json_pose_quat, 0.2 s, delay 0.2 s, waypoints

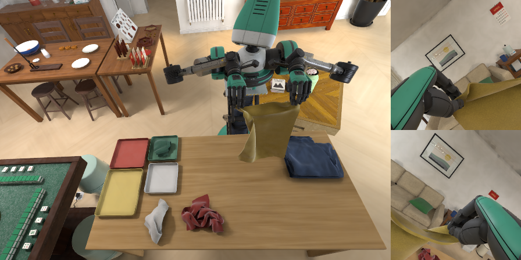R 480 -128 508, 59 2 -81, 81 1 59, 0, tips 16 44 124, 22 48 125, 4 52 127, -13 47 122, -28 49 110. L 479 90 509, 64 -9 -76, -76 10 -64, 2, tips 15 -38 125, 18 -55 127, 4 -55 127, -13 -47 122, -28 -49 109. Base. Camera 1069 -267 1108, -61 -8 -79, -1 100 -9
{"right": {"position": [0.480, -0.128, 0.508], "rotation": [0.213, 0.666, 0.678, 0.227], "gripper": 0.000, "thumb": [0.016, 0.044, 0.124], "index": [0.022, 0.048, 0.125], "middle": [0.004, 0.052, 0.127], "ring": [-0.013, 0.047, 0.122], "little": [-0.028, 0.049, 0.110]}, "left": {"position": [0.479, 0.090, 0.509], "rotation": [0.224, -0.617, 0.708, -0.259], "gripper": 0.002, "thumb": [0.015, -0.038, 0.125], "index": [0.018, -0.055, 0.127], "middle": [0.004, -0.055, 0.127], "ring": [-0.013, -0.047, 0.122], "little": [-0.028, -0.049, 0.109]}, "base": [0.000, 0.000, 0.000]}

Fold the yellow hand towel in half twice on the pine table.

{"right": {"position": [0.482, -0.131, 0.509], "rotation": [0.193, 0.709, 0.649, 0.197], "thumb": [0.018, 0.066, 0.114], "index": [0.020, 0.038, 0.120], "middle": [0.005, 0.042, 0.122]}, "left": {"rotation": [0.223, -0.617, 0.710, -0.255], "gripper": 0.000, "thumb": [0.018, -0.064, 0.114], "index": [0.019, -0.036, 0.119], "middle": [0.005, -0.046, 0.123], "little": [-0.028, -0.050, 0.109]}, "base": [-0.001, 0.000, 0.000]}
